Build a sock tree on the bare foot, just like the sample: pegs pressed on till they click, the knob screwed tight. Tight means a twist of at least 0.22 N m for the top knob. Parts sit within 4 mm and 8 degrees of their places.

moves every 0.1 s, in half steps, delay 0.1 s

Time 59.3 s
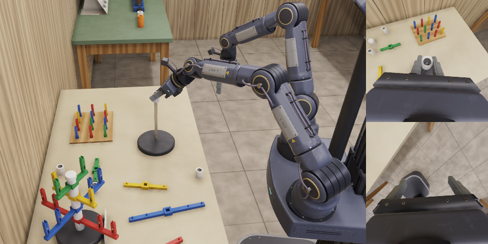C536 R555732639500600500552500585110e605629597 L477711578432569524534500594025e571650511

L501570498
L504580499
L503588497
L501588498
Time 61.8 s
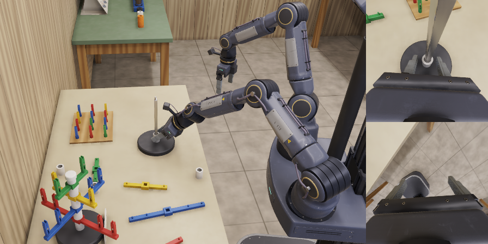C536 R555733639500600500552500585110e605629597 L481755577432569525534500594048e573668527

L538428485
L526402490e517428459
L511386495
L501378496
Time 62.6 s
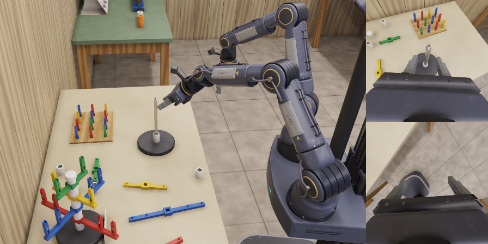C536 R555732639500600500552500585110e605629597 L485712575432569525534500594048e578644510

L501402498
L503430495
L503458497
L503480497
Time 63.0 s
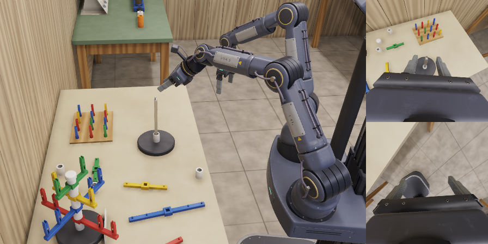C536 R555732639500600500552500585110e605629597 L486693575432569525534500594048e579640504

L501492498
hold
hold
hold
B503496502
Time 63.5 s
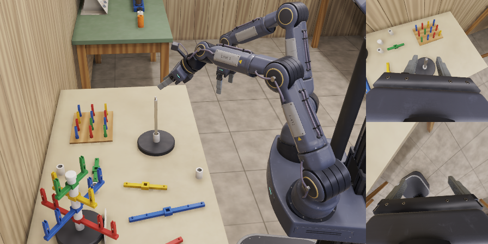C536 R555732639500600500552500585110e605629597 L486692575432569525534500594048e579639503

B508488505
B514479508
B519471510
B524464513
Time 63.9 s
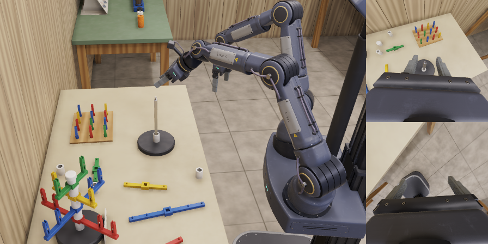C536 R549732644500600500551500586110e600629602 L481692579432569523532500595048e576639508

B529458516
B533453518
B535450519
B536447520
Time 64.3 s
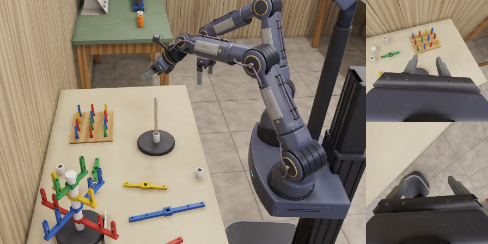C536 R531733661500600500547500588110e585629619 L466692592431569520527500596048e565639524

B537445521
B538445521
B537447520
B535449519
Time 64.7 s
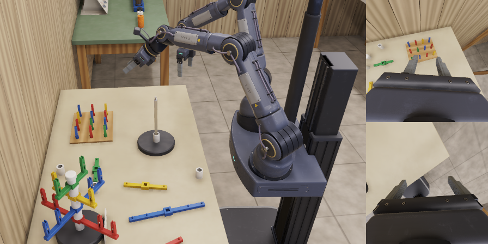C536 R504732681500600500540500592110e559629646 L444692608430569515520500598048e546639550

B531454517
B528459515
B524465514
B518473511
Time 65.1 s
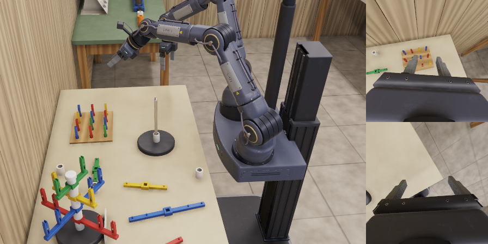C536 R486732693500600500536500593110e545629659 L430692617429569512516500599048e536639562

B513480507
B508488504
hold
hold
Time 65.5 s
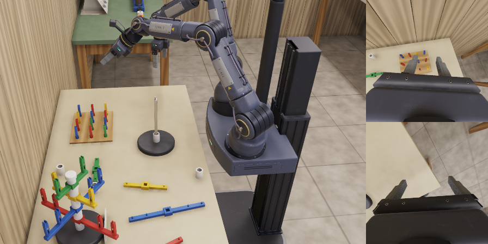C536 R478732698500600500534500594110e536629666 L423692621429569510514500599048e529639569

hold
hold
hold
hold
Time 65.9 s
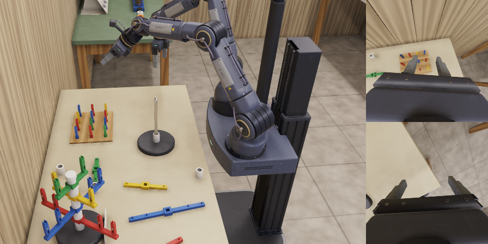C536 R479733698500600500534500594110e535629667 L423692621429569510514500599048e529639570

hold
L510506473500498498486
L518516444499496496500
L525524414501494494500
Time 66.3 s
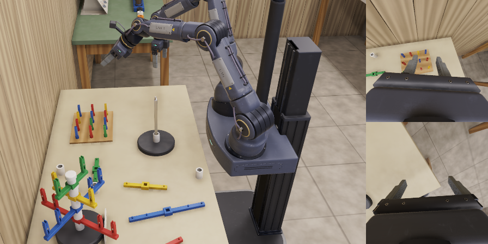C536 R479733698500600500534500594110e535629667 L424693617429570509513500599048e529638569

L533530396500492492500
L539532384499490488500
L540532382499490488500
L541536377499488486500
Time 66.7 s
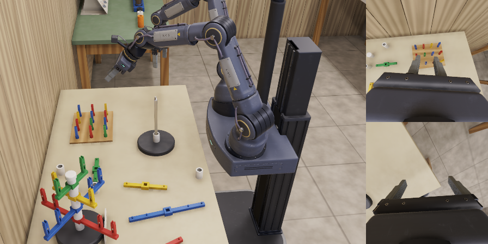C536 R479732698500600500534500594110e535629667 L433701590435576505506499600034e536629554

L541538377499488486500
L540538374499486486500
L539536376500486484500
L538536380500486484500
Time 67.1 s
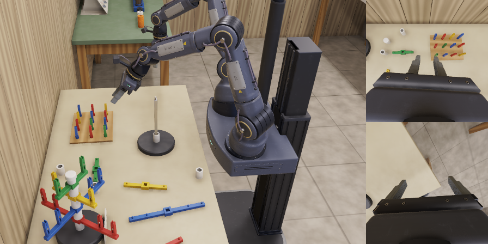C536 R479732698500600500534500594110e535629667 L441710564443582498496499600034e540625540

L539538378500484484500
L540536382501484485500
L541534386501484485500
L541534384501484485500
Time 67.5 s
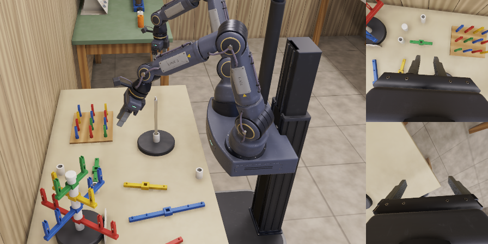C536 R479732698500600500534500594110e535629667 L448717541452587494486499599034e542625532

L539534384503484487500
L538536382503482487500
L542536379503482487500
L541534384504484489500
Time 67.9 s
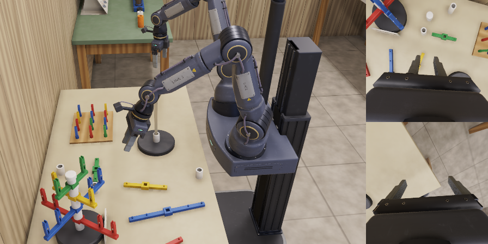C536 R479732698500600500534500594110e535629667 L457725515463592490473500596034e543625521

L539534386502486491500
L539536386502486491500
L541536384502486491500
L541534384503486493500
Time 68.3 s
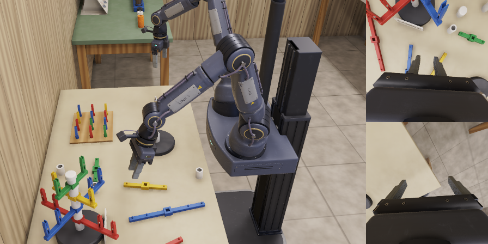C536 R479732698500600500534500594110e535629667 L465733490470595489463499593034e542628512

L541534377503486495500
L538536380501488496500
L539536384501488496500
L539536384501490498500
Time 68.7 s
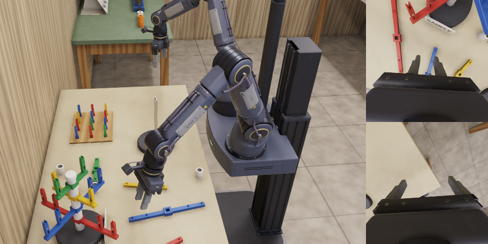C536 R479732698500600500534500594110e535629667 L474741464476596488454499589034e540632502

L539536386500490498500
L531536404
L519534432500496500500
L510534463
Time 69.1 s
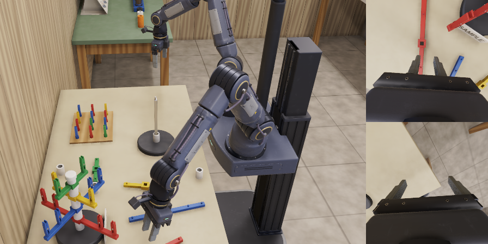C536 R479732697500600500534500594110e535629667 L481750441478597487449500586034e537640491

L504532489
L501518498
L502504500
hold
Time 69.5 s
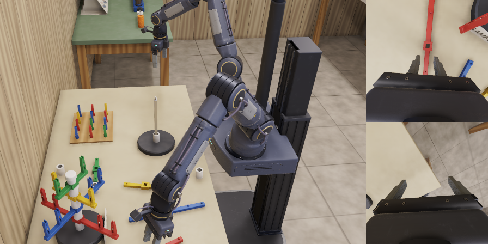C536 R479732698500600500534500594110e535629667 L482755438478597487448499585034e535645486

hold
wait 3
L501500504
hold
hold
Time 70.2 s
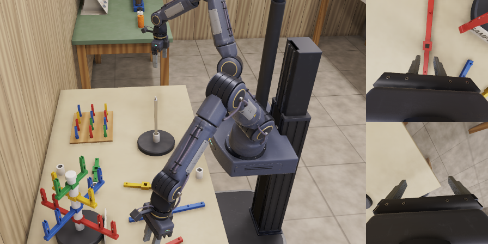C536 R479732698500600500534500594110e535629667 L482755439478597487448500585034e535645487

hold
L501524504
L499548506
L501554504
L502542501498500500466
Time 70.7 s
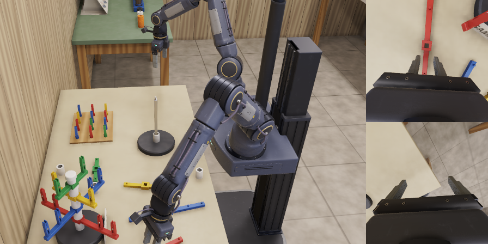C536 R479732698500600500534500594110e535629667 L481761439478597487448500585034e533647485

L504524499
L504508499
hold
hold
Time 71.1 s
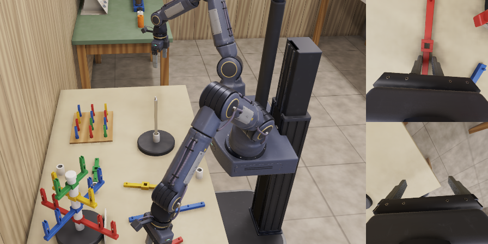C536 R479732698500600500534500594110e535629667 L482767439478597486448500585018e530651483

hold
L502470500
L504436501500502502500
L504400501500514502500
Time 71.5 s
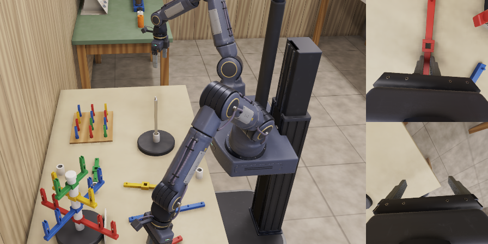C536 R479732697500600500534500594110e535629667 L482765439478597486448500585015e531649484

L502380501500526500500
L500370500500532500500
L500370502500534500500
L502368501500538500500
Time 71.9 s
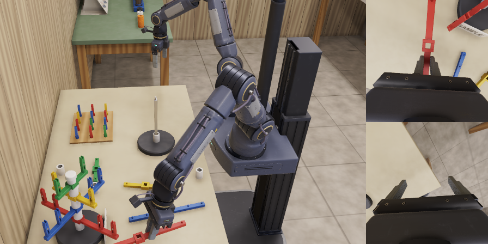C536 R479732698500600500534500594110e535629667 L482740439475596490463500593015e543639489

L501366506502542500500
L502374518502542500500
L500380535500544500500
L497398568500548500500
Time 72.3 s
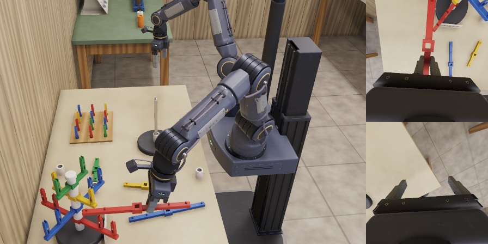C536 R479732697500600500534500594110e535629667 L482712441474597498492500600015e552633493

L498422599500550500500
L503456618500550500500
L506480632500550500500
L505494634502550500500
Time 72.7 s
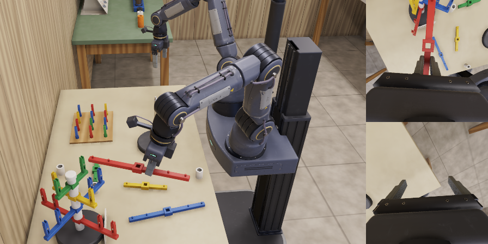C536 R479732698500600500534500594110e535629667 L482695461475597507530500595015e561628500

L504500639502552500500
L501502637502550500500
L502500639502550500500
L502500633500548500500
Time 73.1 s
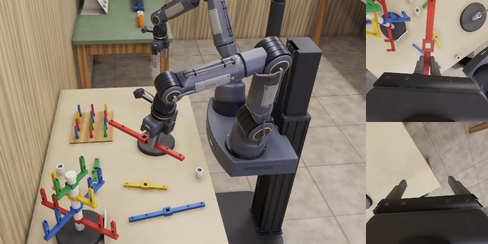C536 R479732698500600500534500594110e535629667 L482695491480597516564500577015e568625504

L502500631500548502500
L499498628502544501500
L492498633502542500500
L481498630502538500500
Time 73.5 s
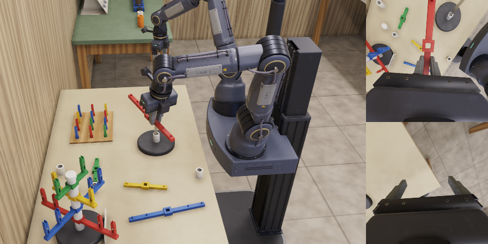C536 R479732698500600500534500594110e535629667 L482695520487597522587500549015e567625505

L471498630502538500500
L464500629502534500500
L460500628500528502500
L454498622500520502500
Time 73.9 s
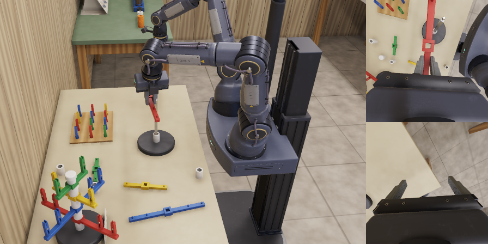C536 R479732698500600500534500594110e535629667 L476695549495597525597499523015e551627507

L449498617502512501500
L446498613
L446498613
L445500618500500502500
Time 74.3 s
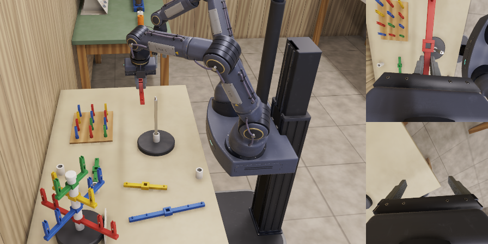C536 R479732698500600500534500594110e535629667 L464695575498597526599499512015e531631517

L445502618
L445506618
L446514613
L455544597
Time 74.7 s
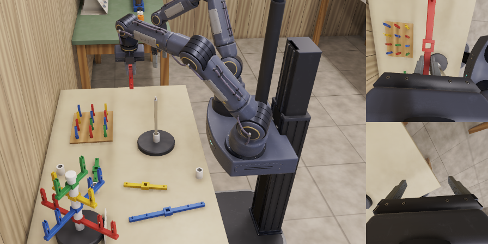C536 R479732698500600500534500594110e535629667 L452695602498597525599499512015e514641538

L463580578
L476606547
L488620517
L494630501
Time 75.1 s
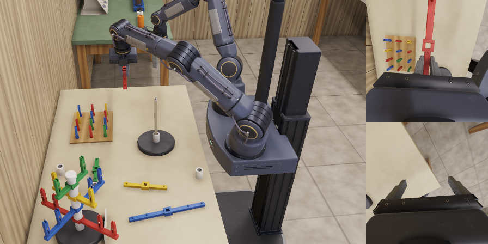C536 R478733698500600500534500594110e536629667 L444711620497597525599499512015e505654554

L497634495
L498634492
L498630490
L501612494
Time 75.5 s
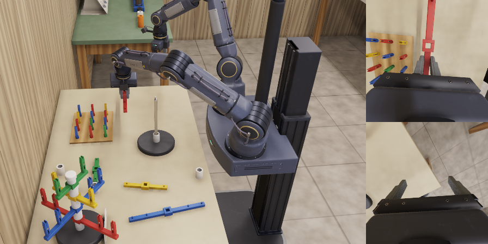C536 R479732698500600500534500594110e536629667 L443741621497597526599500512015e499663553

L505592497
L506562499
L503542497
L501528498
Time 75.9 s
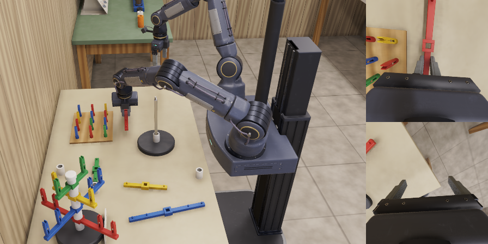C536 R479732698500600500534500594110e536629667 L443762620497597526599500512015e495671555

L502524500
L502512500
hold
hold
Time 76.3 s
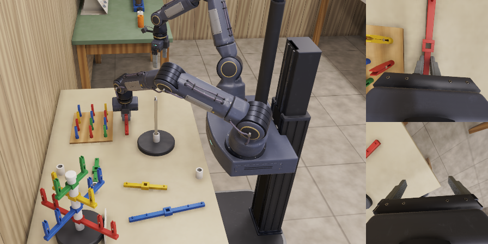C536 R479732698500600500534500594110e536629667 L443767620497597526599500512015e494674556

L502498500500500500519
L502496500
hold
L501494498
L501492498
R501498494500500500460 L503490495
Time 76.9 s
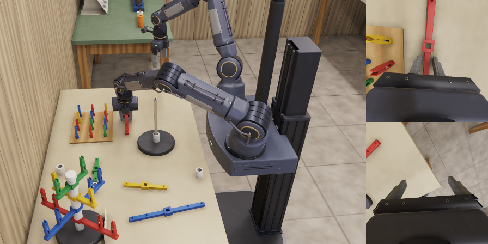C536 R479732698500600500534500594110e535629667 L443767620497597526599500512034e494674556

R486500476500498500460 L504474491
R470502452500494500460 L504456481500498500500
R449506424500490500500 L506450445500490500500
R434510400500486500460 L509452407498482499500
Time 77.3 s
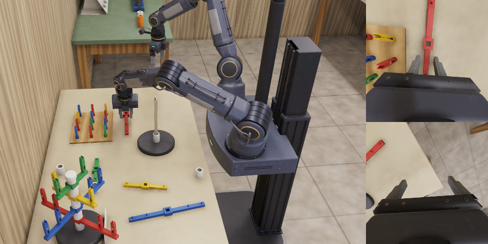C536 R475733693500600500532500595102e534629666 L443761618497597526599500513034e495670553

R429510391500484502460 L510462383496470499500
R427508390500482502460 L507470371493460497500
R427506390500480500500 L507476365493452496500
R429508391500478500500 L511478370493448496500
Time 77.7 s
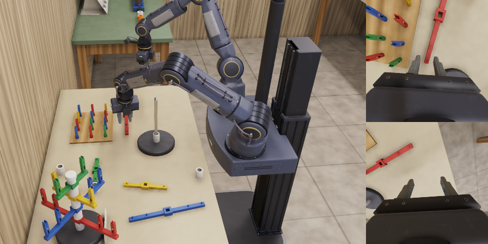C536 R459735670500600500521500598063e523632661 L445753594492597521594500535034e501656539

R427508392500478502500 L515476369493444496500
R426506396499480502500 L519476372492442494500
R428506396498480500500 L530474372492440494500
R428510394500480500500 L540470372494438491500
